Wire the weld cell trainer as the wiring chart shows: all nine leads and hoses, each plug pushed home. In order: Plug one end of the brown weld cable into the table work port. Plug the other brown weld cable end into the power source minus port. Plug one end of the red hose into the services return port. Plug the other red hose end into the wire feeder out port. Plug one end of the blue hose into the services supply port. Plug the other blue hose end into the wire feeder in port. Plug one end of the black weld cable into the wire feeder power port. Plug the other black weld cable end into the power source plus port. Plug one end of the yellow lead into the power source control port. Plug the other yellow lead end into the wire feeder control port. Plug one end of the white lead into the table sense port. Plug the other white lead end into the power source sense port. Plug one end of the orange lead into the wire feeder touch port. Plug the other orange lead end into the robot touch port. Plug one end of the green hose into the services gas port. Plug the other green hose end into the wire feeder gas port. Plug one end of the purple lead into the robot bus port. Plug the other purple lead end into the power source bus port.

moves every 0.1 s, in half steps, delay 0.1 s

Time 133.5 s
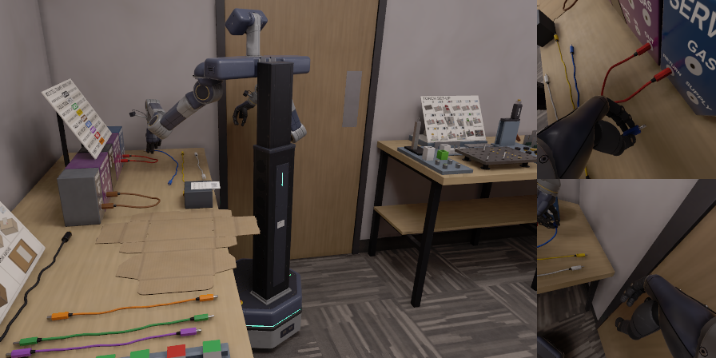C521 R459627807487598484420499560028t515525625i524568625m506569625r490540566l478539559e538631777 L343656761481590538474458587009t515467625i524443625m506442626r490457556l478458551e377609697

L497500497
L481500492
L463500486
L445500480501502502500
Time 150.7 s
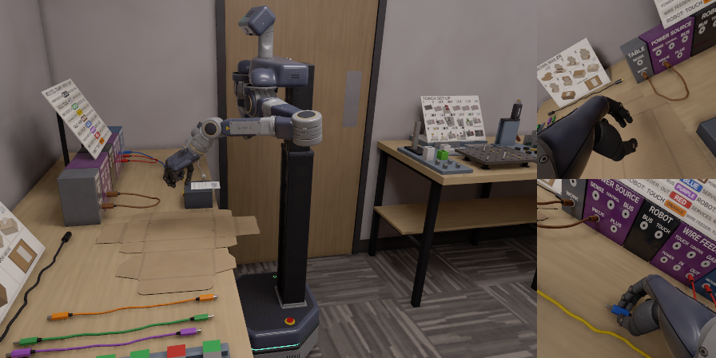C521 R392666684495598479404489473009t515532624i524555625m506557626r490540561l479540555e471624761 L426627568494598520596500528028t515475624i524432625m506431625r490460566l479461560e531572547

R497478508
R492464512501510498500t502518494i498493497m500490495r500501497l500501498
R487454515502520494500t501515496i498494498m500491496
R479452520502536488500l500501499
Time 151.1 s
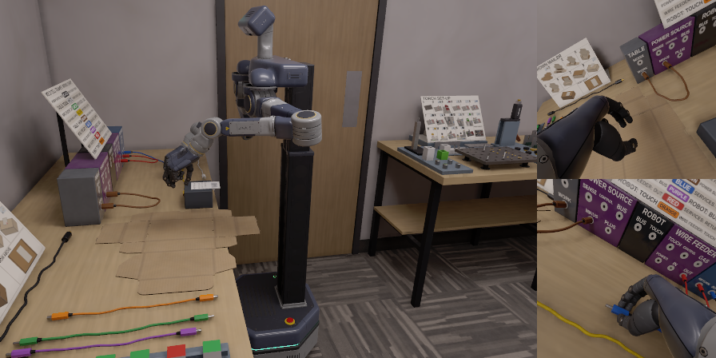C521 R390661685495598479403491478009t515532624i524555625m506557626r490541558l479540552e471624761 L426627568494598520596500528028t515475624i524432625m506431625r490460566l479461560e531572547

R468452525503550484500t501516495m500491495r499501499l500501499e463540433
R461460529502560482500t501518494i499492497m500490495e443532431
R460470531499564478500t501520493i499491496m499488494r500502499e413504463
R453478535495570477500e397480487
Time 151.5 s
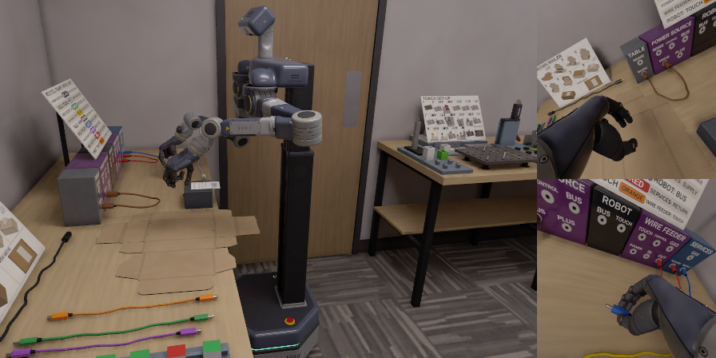C521 R383652691500598481402504517009t515532625i524555625m507557626r490542556l478541551e463631748 L426627568494598520596500528028t515475624i524432625m506431625r490460566l479461560e531572547

R440480541492576479500t501518494i498493497m499489495e397470487
R434490546490578478500t502520493i498492497m500488494e412470479
R431502549485576480500t502521493e427472478
R431510549482574484500e441474481
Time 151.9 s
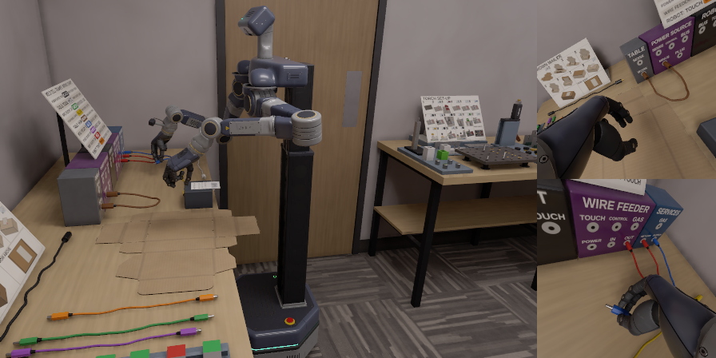C521 R369649700505596473428522566008t515532625i524555625m507557626r490543556l478541551e442626745 L426627568494598520596500528028t515475624i524432625m506431625r490460566l479461560e531572547

R433514549482572485500e447476481
R440518541484564491500e458478482
R448522531485554493500
R462520519491536497500
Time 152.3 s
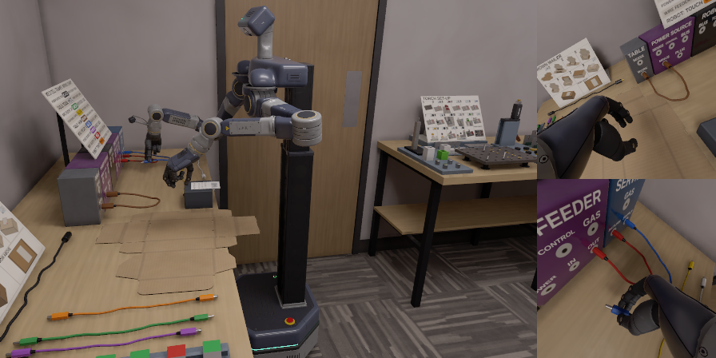C521 R355652708497591460472538588008t515532625i524555625m507557626r490543556l478541551e431621741 L426627568494598520596500528028t515475624i524432625m506431625r490460566l479461560e531572547

R479518508494520500500
R489512503497510501500t501520493i498493498
R495506503500506500500t501515495i499496498m499490495
hold
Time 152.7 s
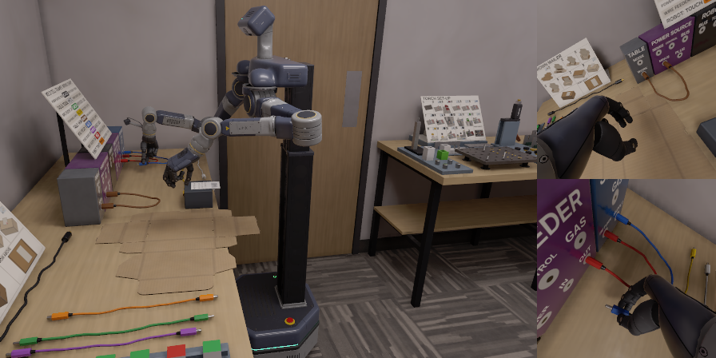C521 R350656710492590457486542590008t515532625i524555625m507557626r490543556l478541551e427619738 L426627568494598520596500528028t515475624i524432625m506431625r490460566l479461560e531572547

hold
R502500501
hold
hold
R484498499499500502500
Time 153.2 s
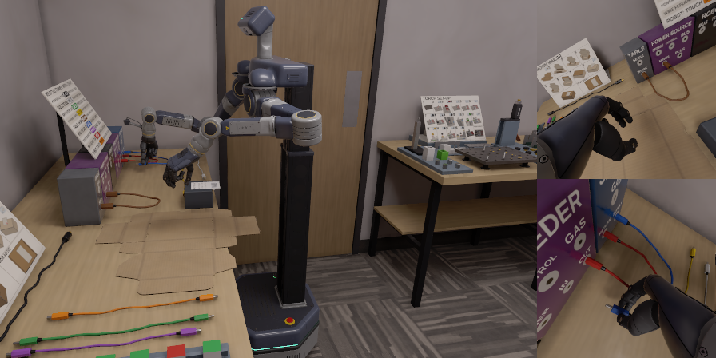C521 R349656710491590457487542590009t515532625i524555625m507557626r490543556l478541551e427619738 L426627568494598520596500528028t515475624i524432625m506431625r490460566l479461560e531572547

R466498495
R450498492499500502500
R442496491499500504500
R448496491m498489494
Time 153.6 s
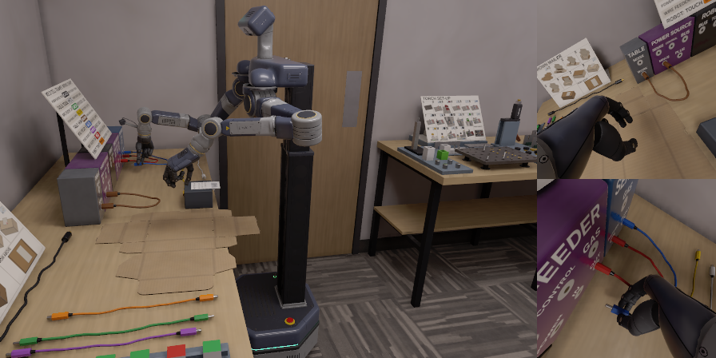C521 R342656709491590457487542590009t515532625i524555625m507557626r490543556l478541551e422615736 L426627568494598520596500528028t515475624i524432625m506431625r490460566l479461560e531572547

R460496493t501518494i498494498
R480496498t501520493i498493498m499487493
R496498501t501518494i499494498m500489494
Rt500514496i499495499m500490495
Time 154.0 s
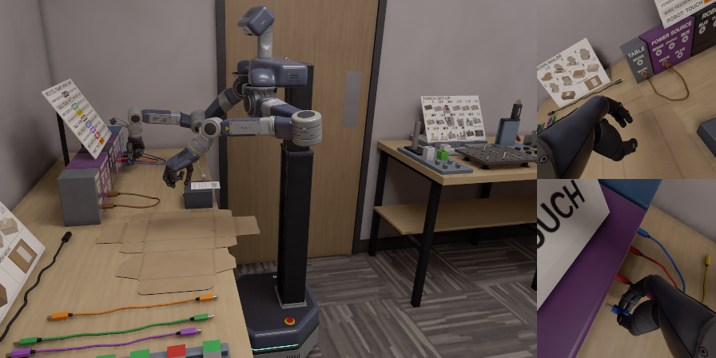C521 R333656707490589456486542590008t515532625i523555625m506557625r490543556l478541551e416609732 L426627568494598520596500528028t515475624i524432625m506431625r490460566l479461560e531572547

hold
hold
Rt500515495
hold
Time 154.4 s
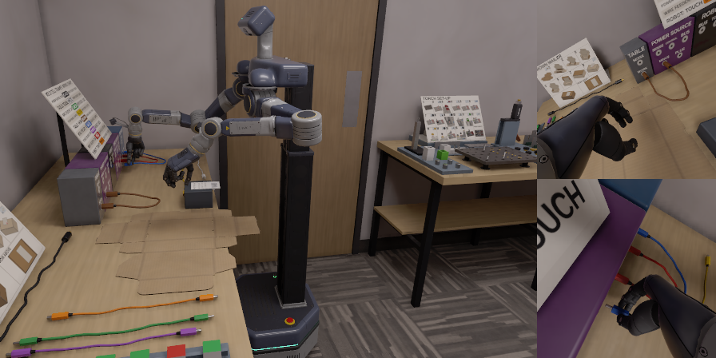C521 R333656707489589456486542590009t515532625i523555625m507557625r490543556l478541551e416610732 L426627568494598520596500528028t515475624i524432625m506431625r490460566l479461560e531572547

hold
R501498503499500502500
R496498501
R490500499499498504500
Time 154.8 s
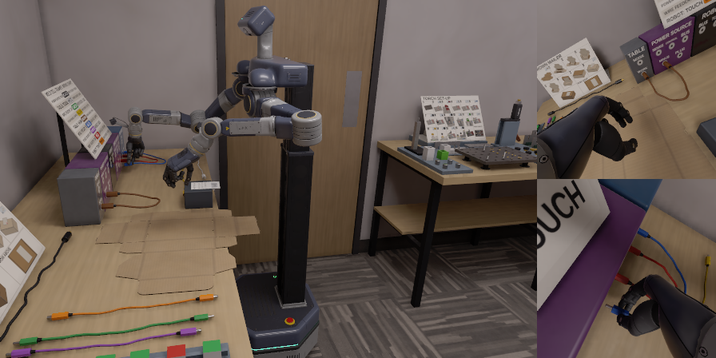C521 R333656707489589456486542590009t515532625i523555625m507557625r490543556l478541551e416610732 L426627568494598520596500528028t515475624i524432625m506431625r490460566l479461560e531572547

R490500499
R492498499
R492496499
R494498500
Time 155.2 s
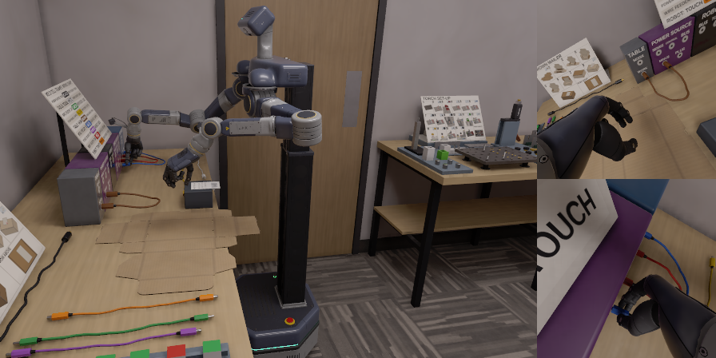C521 R330656706488589456484542589009t515532625i523555625m507557625r490543556l478541551e415609731 L426627568494598520596500528028t515475624i524432625m506431625r490460566l479461560e531572547

Rt500516495
Rt501518494i500495498m499488494
Rt502520493i499494497
Rt502521493m498487493
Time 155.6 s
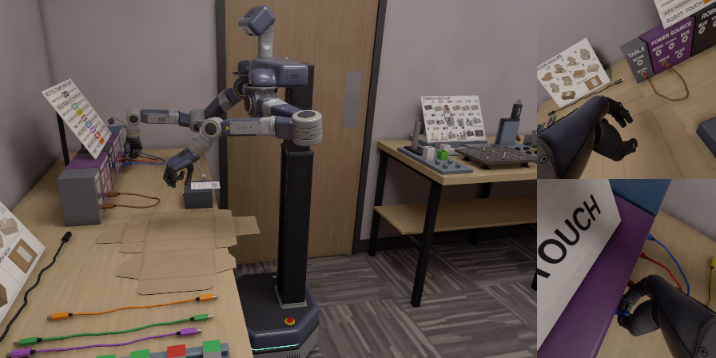C521 R330656707488589456484542589008t514532625i523555625m507557625r490543556l478541551e414608730 L426627568494598520596500528028t515475624i524432625m506431625r490460566l479461560e531572547

R500498500i499495498m498487493
R506498502
R513498504
R511498504
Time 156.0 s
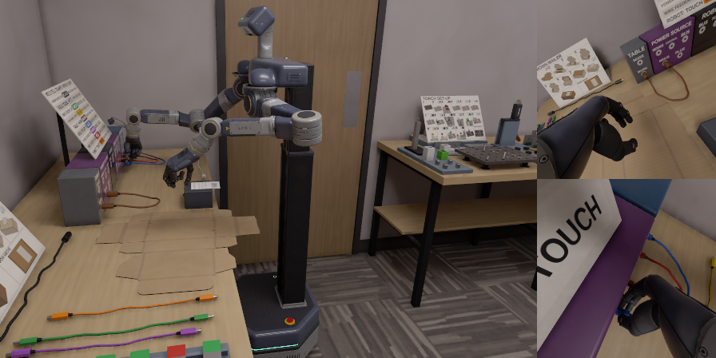C521 R330656706488589456484542589008t514532624i524554625m505556625r490543556l478541551e415608731 L426627568494598520596500528028t515475624i524432625m506431625r490460566l479461560e531572547

R505496504
R500496500
R494496498
R492498499
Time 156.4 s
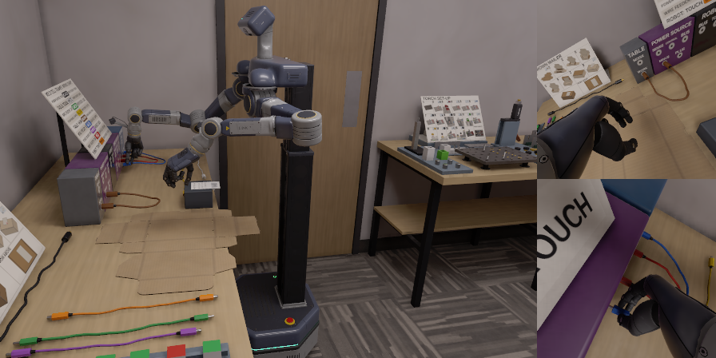C521 R331656707488589456484542589008t514532624i524555625m505556625r490543556l478541551e415609731 L426627568494598520596500528028t515475624i524432625m506431625r490460566l479461560e531572547

R494498500
hold
hold
hold
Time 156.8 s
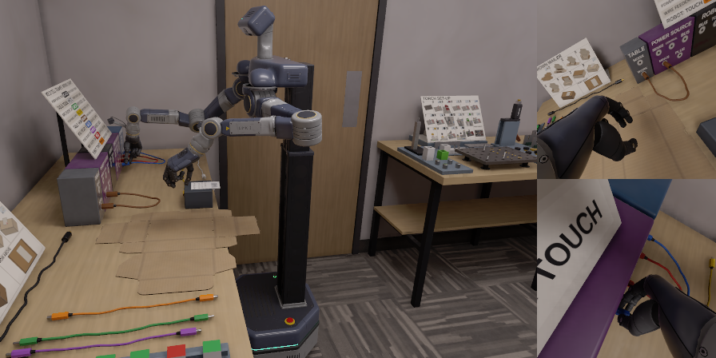C521 R330655706488589456484542589008t514532624i524555625m505556625r490543556l478541551e414608730 L426627568494598520596500528028t515475624i524432625m506431625r490460566l479461560e531572547

hold
R496500499
R495498496
hold
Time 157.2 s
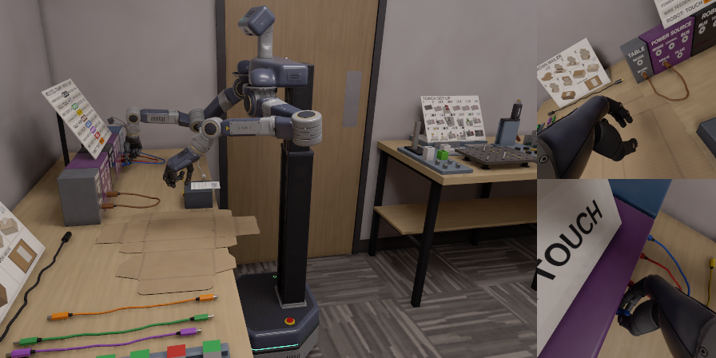C521 R330655706488589456485542589008t513532624i524554625m505557625r490543556l478541551e414608730 L426627568494598520596500528028t515475624i524432625m506431625r490460566l479461560e531572547

hold
hold
R506500502e504502512
R515500505
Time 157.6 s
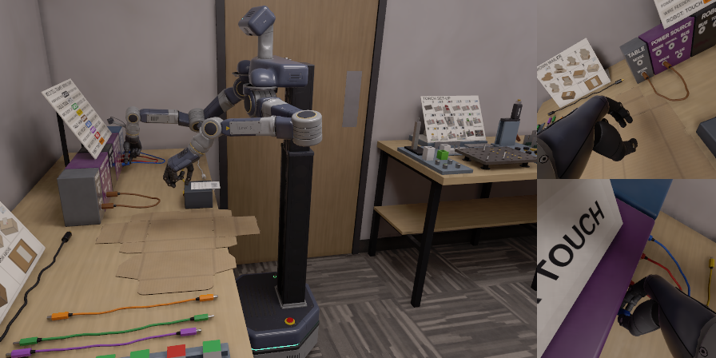C521 R330655706488589456485542589008t513532624i524554625m505556625r490543556l478541551e414607730 L426627568494598520596500528028t515475624i524432625m506431625r490460566l479461560e531572547

R515504505
R508506503
R499504502
R494500500
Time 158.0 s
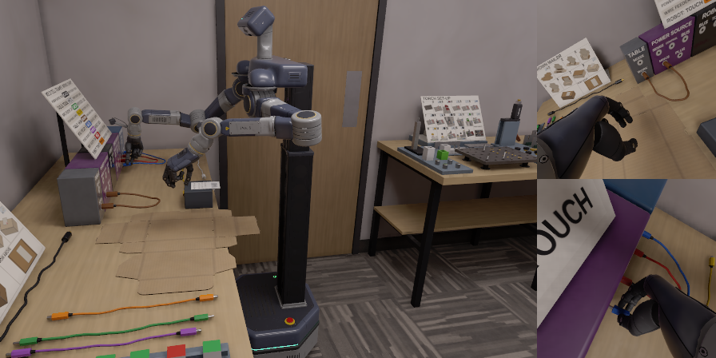C521 R331656707488589456484542589008t514532624i524554625m505556625r490543556l478541551e416609732 L426627568494598520596500528028t515475624i524432625m506431625r490460566l479461560e531572547

R492498499
R494498500
hold
hold
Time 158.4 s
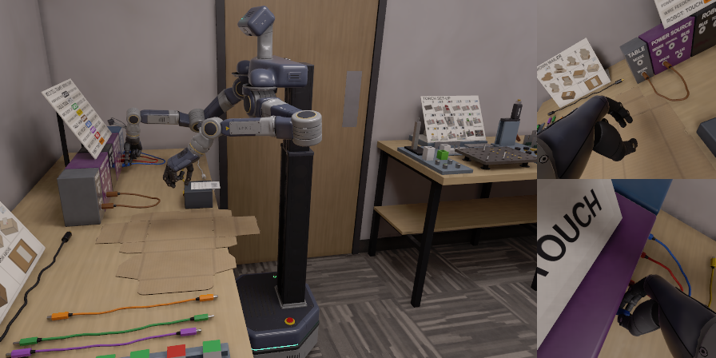C521 R330656706488589456484542589008t514532624i524554625m505556625r490543556l478541551e414608731 L426627568494598520596500528028t515475624i524432625m506431625r490460566l479461560e531572547

hold
R497500497
R495498496
hold
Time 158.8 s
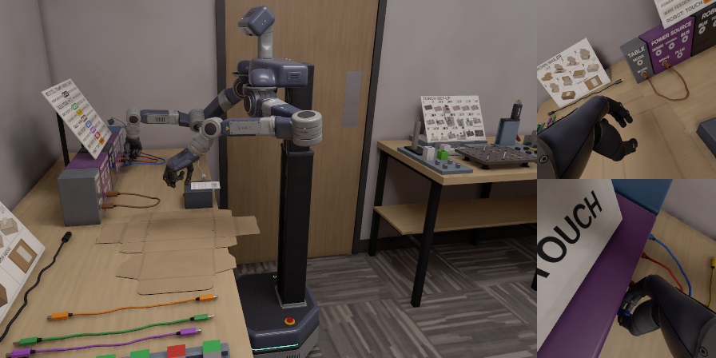C521 R330657706488589456485542589008t514532624i524554625m505556625r490543556l478541551e414608731 L426627568494598520596500528028t515475624i524432625m506431625r490460566l479461560e531572547

hold
hold
R506498502
R513498504
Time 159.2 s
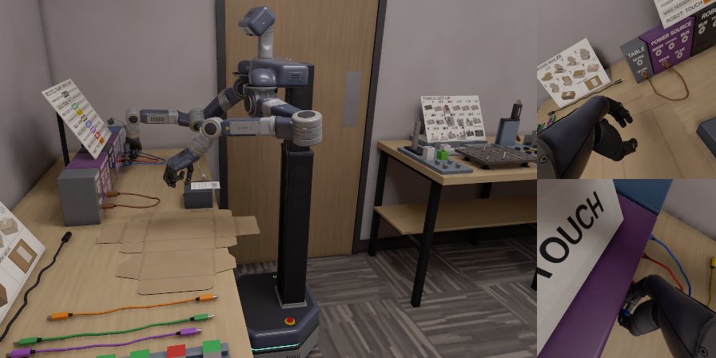C521 R330656706488589456485542589008t513533624i524554625m505556625r490543556l478541551e414607730 L426627568494598520596500528028t515475624i524432625m506431625r490460566l479461560e531572547

R513498504
hold
R502496501
R496498501
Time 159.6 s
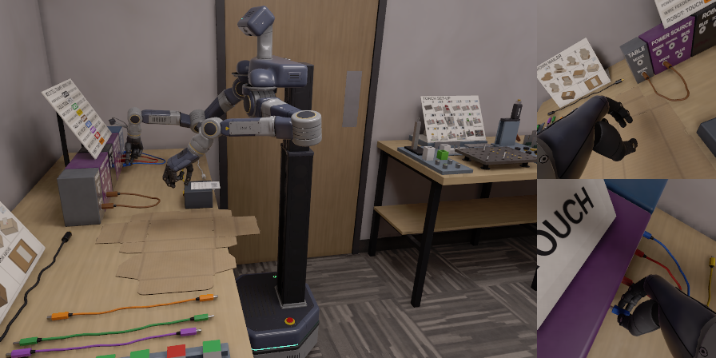C521 R331656707488589456484542589008t514532624i524554625m505556625r490543556l478541551e416609732 L426627568494598520596500528028t515475624i524432625m506431625r490460566l479461560e531572547

R492498499
R494498500
R498498499
hold
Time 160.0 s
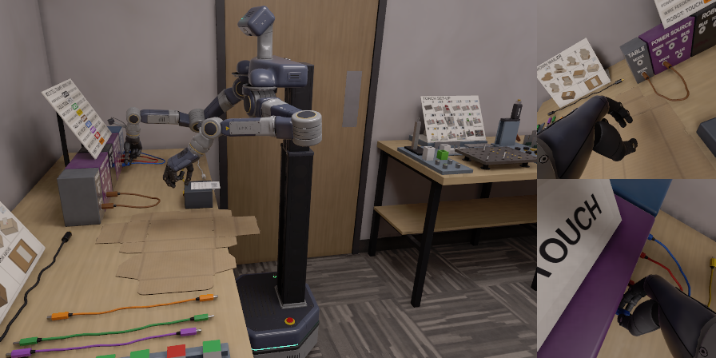C521 R330656706488589456484542589008t514532624i524554625m505556625r490543556l478541551e414608731 L426627568494598520596500528028t515475624i524432625m506431625r490460566l479461560e531572547

hold
hold
R496498499
R494498498t503520493i498494498m500486492
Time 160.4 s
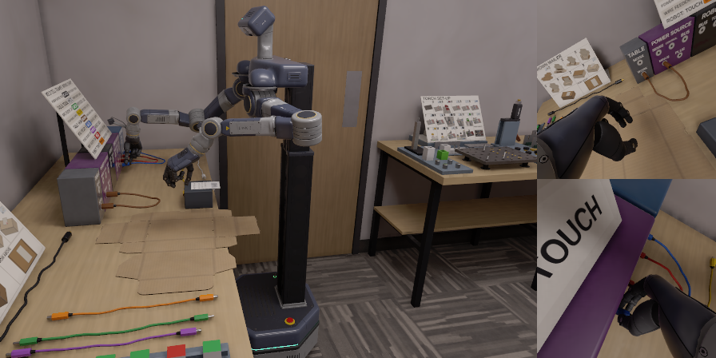C521 R330656706488589456484542589008t514532624i524554625m505556625r490543556l478541551e414608731 L426627568494598520596500528028t515475624i524432625m506431625r490460566l479461560e531572547

hold
hold
hold
hold
R493500496t504524491i499492497m500485492
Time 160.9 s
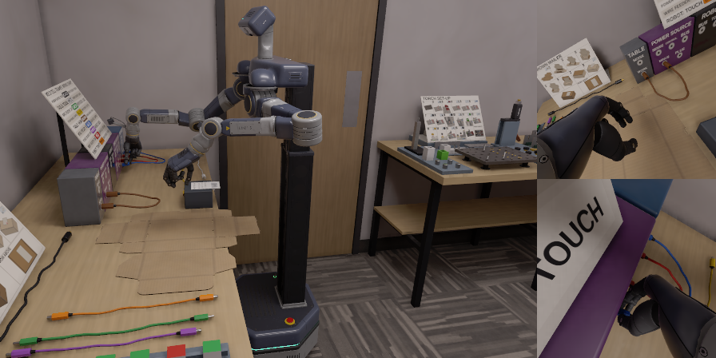C521 R330656706488589456485542589008t514532624i523554625m505556625r490543556l478541551e414607730 L426627568494598520596500528028t515475624i524432625m506431625r490460566l479461560e531572547

R491500495t505531486i498489495m499482489
R487496494t506532486i498489495
R485494493t508533486i498488495m495482490
R486496491i498489496m496481489
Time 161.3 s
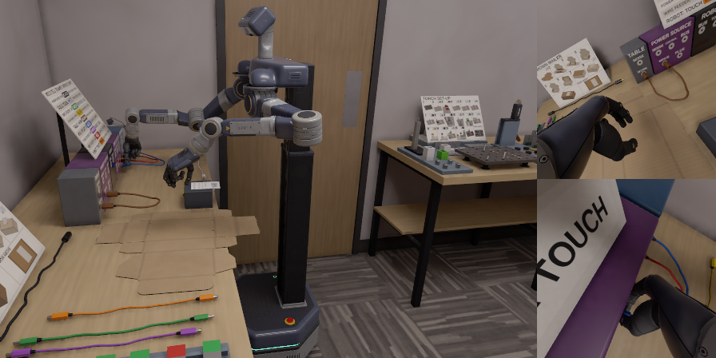C521 R329656706489589456485542589005t511534624i523553624m508555624r490543556l478541551e413606730 L426627568494598520596500528028t515475624i524432625m506431625r490460566l479461560e531572547

R484502491t512531487i498493497m496480488
R491504497t505522489i497491496m498488495
R494496500t501496503i501502502m499501503r500497510l501498509
R496494505t501497503m501500503
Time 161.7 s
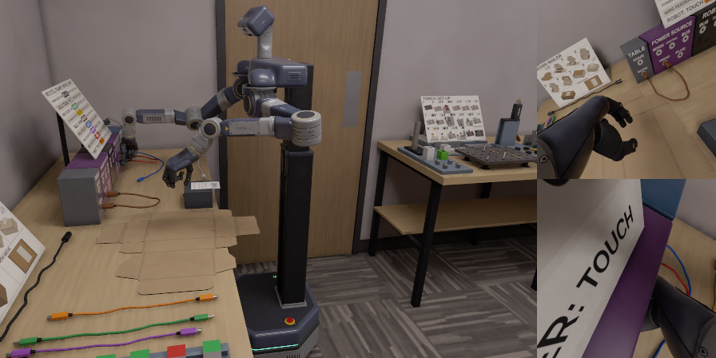C521 R325656704488589456484542589000t514545621i523549623m505550623r490543556l478541551e411604727 L425627568494598520596500528028t515475624i524432625m506431625r490460566l479461560e531572547

R496496505t502498503
R496496501t502507498i499497499m501497498r500500501l500500501
Rt503520491i497491496m499491494r500501498l500500497
Rt503522490i497490496m499490494r500500497
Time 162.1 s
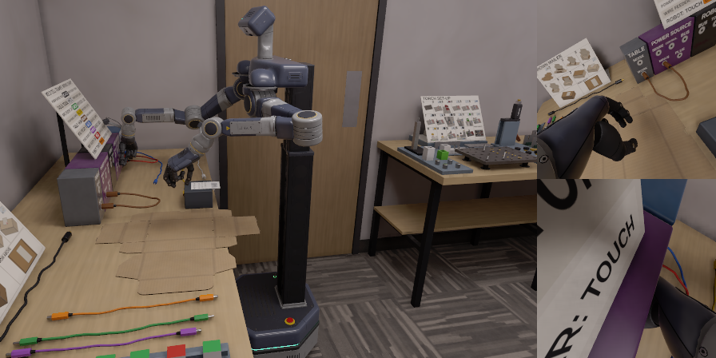C521 R325656705488589456485543589000t514543624i523549625m506551625r490540566l479539560e410603727 L426627568494598520596500528028t515475624i524432625m506431625r490460566l479461560e531572547

R498498499t502512496i499494498m500494497r500500497l501500497
R502498501500500500500t502501500i501499500m501499500r500500497l501501498
Rt501500499i501500500m501500500r500500497l501501498
Ri501500500r500500497l500500498
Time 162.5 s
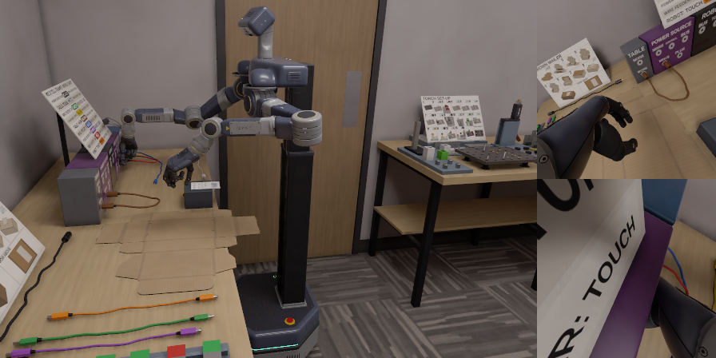C521 R325656705488589456485542589000t514544624i523549625m506551625r490540562l479540556e410603727 L426627568494598520596500528028t515475624i524432625m506431625r490460566l479461560e531572547

Rr499501498l499501498
Rt500502499i500501500r499501500l499500500
Rl500500501
R508492503t501500500i501503501m500501500
R521482507t500493501i502509502m500508501r500500502l501500502
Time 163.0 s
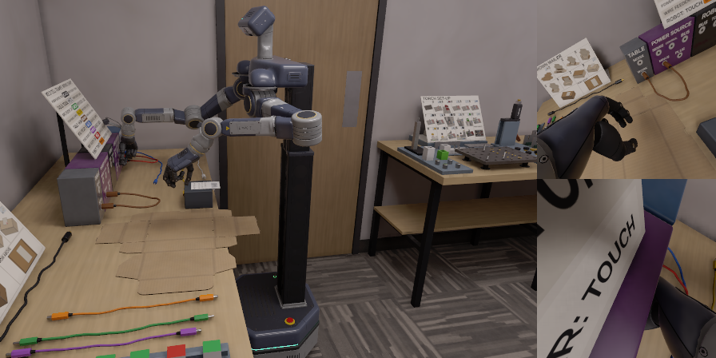C521 R325656705489589456485542589000t514542623i524549625m506551625r490541560l478540554e410603727 L426627568494598520596500528028t515475624i524432625m506431625r490460566l479461560e531572547

R537470510t500486501i502515502m500514501r500500504l500500502
R549460512t499486501i501517501m500513501
R558454515t500491500i499509499m500508500r500500503l500500502
R562450516i498502499r500500502
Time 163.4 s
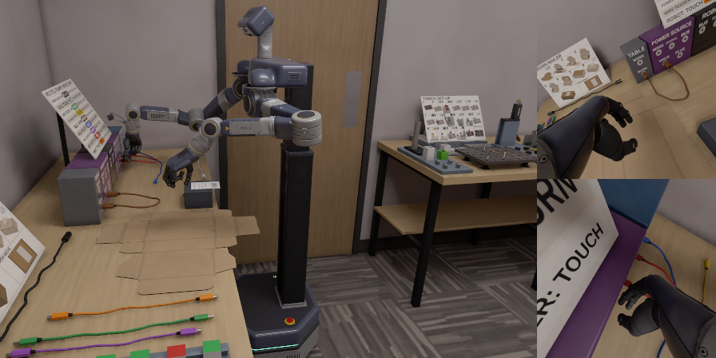C521 R331650706488589456485542589018t514531624i526564627m506564626r490541563l478540556e415608732 L426627568494598520596500528028t515475624i524432625m506431625r490460566l479461560e531572547

R563452514r500500502l500500502
R559454513t501500500m500499499
R547462511r500499501e514506521
R535472509l501499501
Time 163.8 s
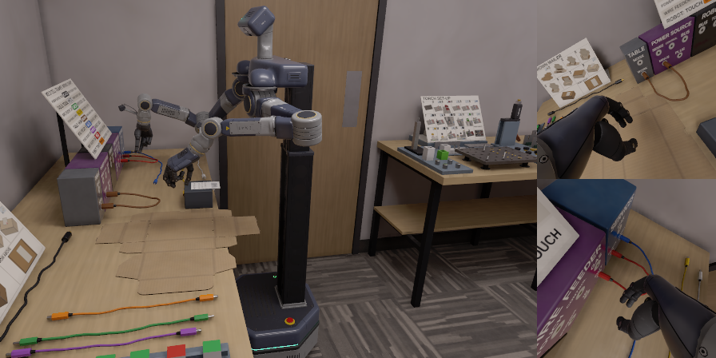C521 R345639709488589456485542589024t514527624i524566626m506566625r490541566l478540559e421613738 L426627568494598520596500528028t515475624i524432625m506431625r490460566l479461560e531572547

R523482506
R513490504
hold
R504498501
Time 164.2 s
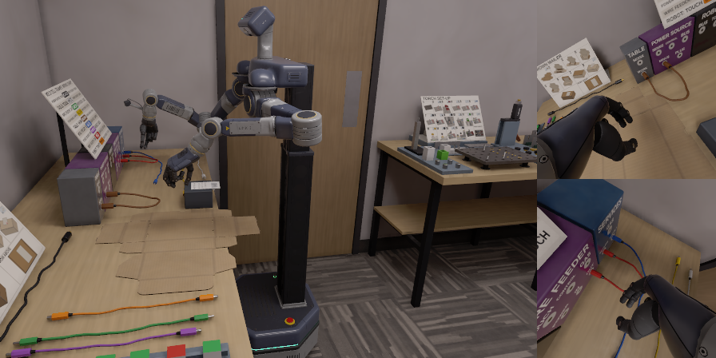C521 R350635711488589456485542589023t515528624i524566626m506566625r490540566l479539560e422614740 L426627568494598520596500528028t515475624i524432625m506431625r490460566l479461560e531572547

hold
hold
R503500499500498500500
R508500490506484502500
R515502480511468504500
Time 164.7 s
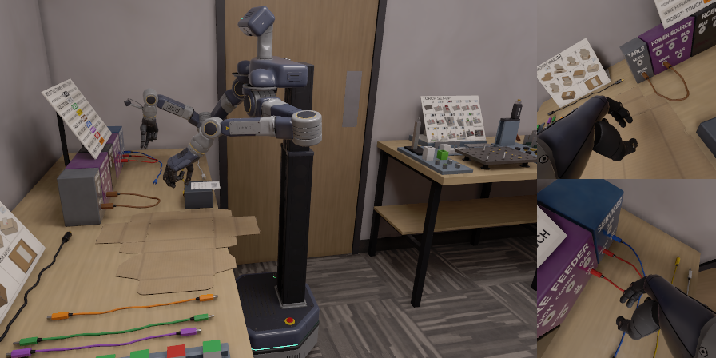C521 R350635710489589456483542589023t515528624i524566626m506566625r490540566l479539560e422614740 L426627568494598520596500528028t515475624i524432625m506431625r490460566l479461560e531572547

R525504468516454508500
R532506460520442509500
R537506453523434514500e522512516
R538508449522428518500e529514522
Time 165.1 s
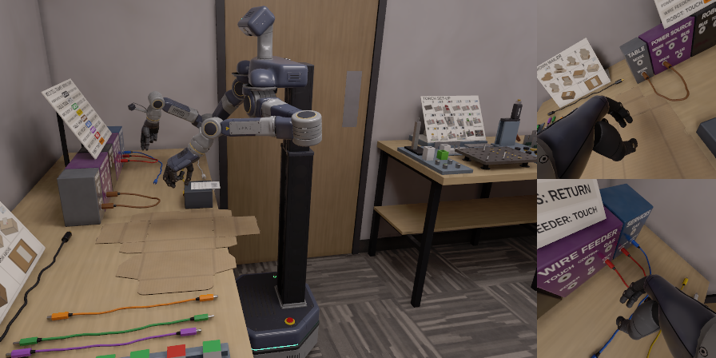C521 R356636703499594467448528580023t515528624i524566626m506566625r490540566l479539560e425616741 L426627568494598520596500528028t515475624i524432625m506431625r490460566l479461560e531572547

R539514452519428519500e539520521
R538524454515432520500e550526521
R537536458510436522500e561532520
R534546461508440521500e570534519
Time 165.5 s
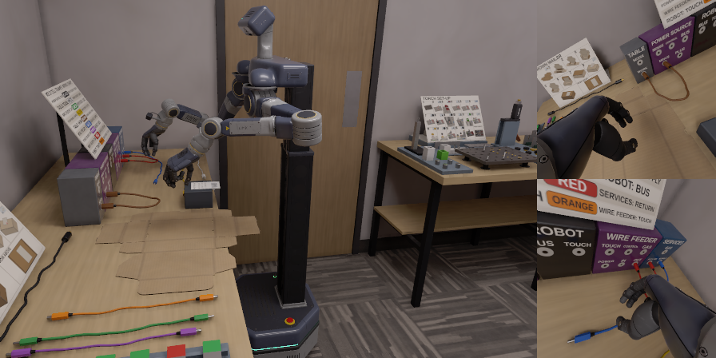C521 R364641692499598480410508544023t515528624i524566626m506566625r490540566l479539560e434620746 L426627568494598520596500528028t515475624i524432625m506431625r490460566l479461560e531572547

R530552466506446521500e573532514
R527554471503454518500e572526511
R522544478500466513500e556518510
R515530486499476510500
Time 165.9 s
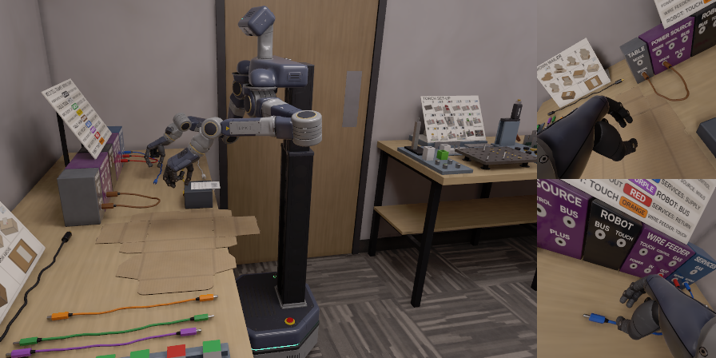C521 R370652685492598482400493507023t515528624i524566626m506566625r490540566l479539560e449627750 L426627568494598520596500528028t515475624i524432625m506431625r490460566l479461560e531572547

R509518492498486506500
R505508497499494502500
R504504501
hold
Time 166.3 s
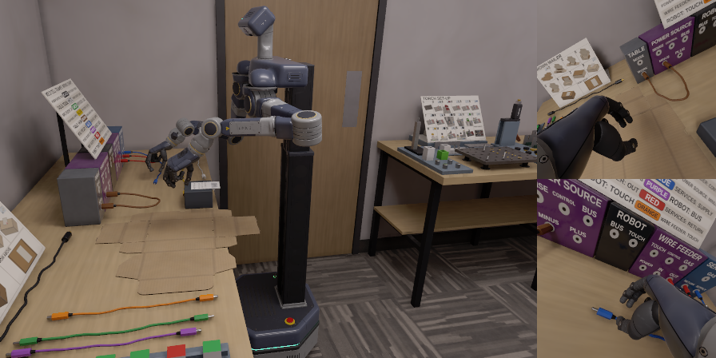C521 R372656683490598481401489497023t515528624i524566626m506566625r490540566l479539560e455628751 L426627568494598520596500528028t515475624i524432625m506431625r490460566l479461560e531572547

hold
R502498501
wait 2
R501508492
R502518482
R503524478
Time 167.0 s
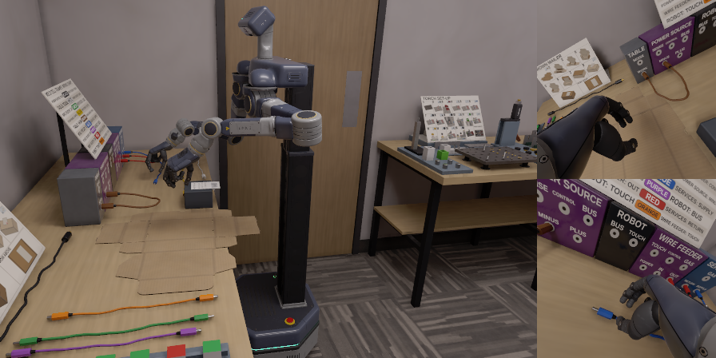C521 R372656682490598481401489498023t515528624i524566626m506566625r490540566l479539560e455629750 L426627568494598520596500528028t515475624i524432625m506431625r490460566l479461560e531572547

R502528480
R503530486
R501530496499502502500
R501526503
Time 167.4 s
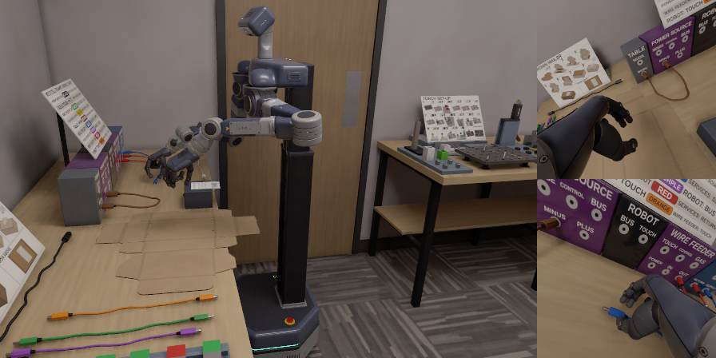C521 R372663678490598481401490497023t515528624i524566626m506566625r490540566l479539560e455630747 L426627568494598520596500528028t515475624i524432625m506431625r490460566l479461560e531572547

R501518503
R502510501
Rt500500501
Rt500500501
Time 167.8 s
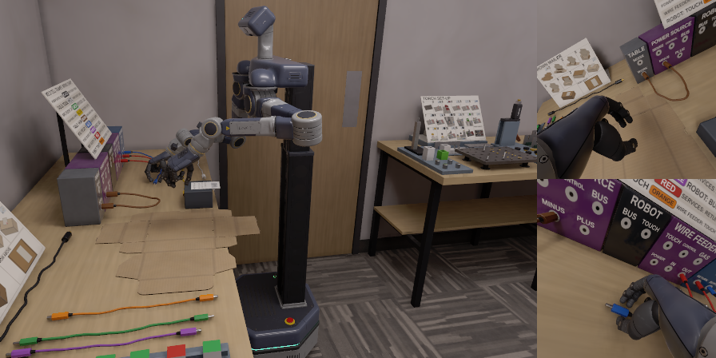C521 R372666678489597480401489498023t515528624i524566626m506566625r490540566l479539560e457632745 L426627568494598520596500528028t515475624i524432625m506431625r490460566l479461560e531572547

Rt500502501i500494500m500497501
Rt500504500i500493499m500496500
Rt500505500i500493499m500495500
Rt501506500i500494500m500495500
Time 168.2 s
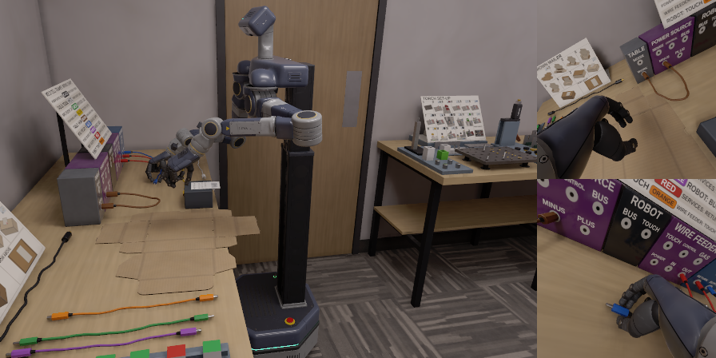C521 R372666678489597480401489498017t514530625i524560625m506562625r490540566l479539560e457631745 L426627568494598520596500528028t515475624i524432625m506431625r490460566l479461560e531572547

Rm500495500
Rt500501500i500498500m500499500
Rt501509497i499497498m500497498r500501499l500500499
Rt502516495i498494497m500494497r500500497l500500497
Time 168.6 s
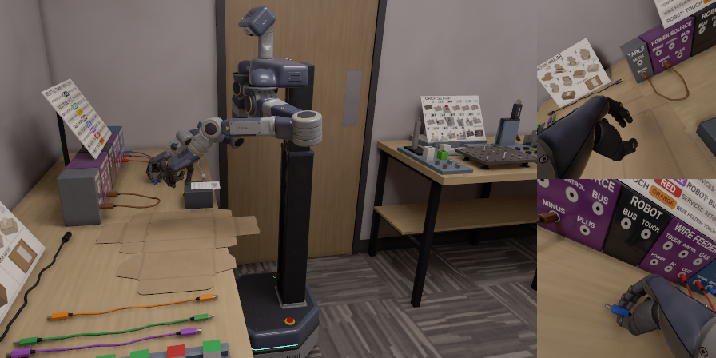C521 R372666678489597480401489498012t515531625i524557626m506560626r490540566l479539560e457631745 L426627568494598520596500528028t515475624i524432625m506431625r490460566l479461560e531572547

R501506503t502522492i498491496m500491496l501500497
Rt502520493r500500497
Ri498490497m499491496r500500497l501501498
Rr500500497l501500498
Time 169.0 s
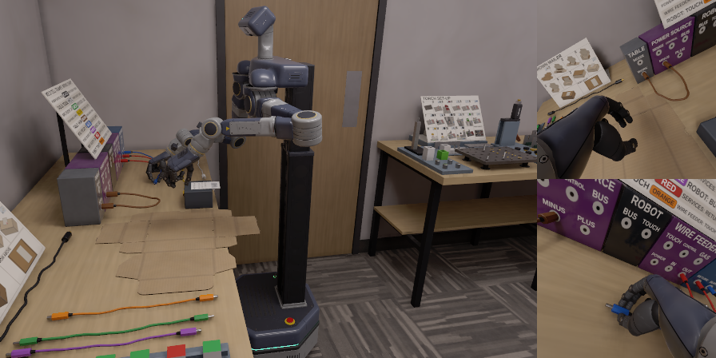C521 R372666678489597480401489498009t515534624i524557625m507559625r490540563l479539556e457632745 L426627568494598520596500528028t515475624i524432625m506431625r490460566l479461560e531572547

Rr500500497l500500498
Ri498490496r500500497l500500498
hold
R501502503r500501497l500501498
R500492506e491494508
R499478510501502498500
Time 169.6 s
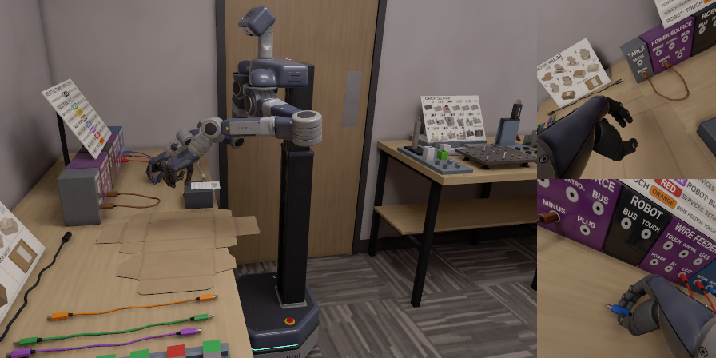C521 R372666677489597480401489498009t515533624i523557625m506559625r490540558l479540553e457632745 L426627568494598520596500528028t515475624i524432625m506431625r490460566l479461560e531572547

R497462514499510496500t502517495i499492497m500492497r500501499l500501499
R495454522501520492500t501514496i499494498m500494498
R487452532501536485500m500494497r500502499
R479452539498552480500m499493497e436482483
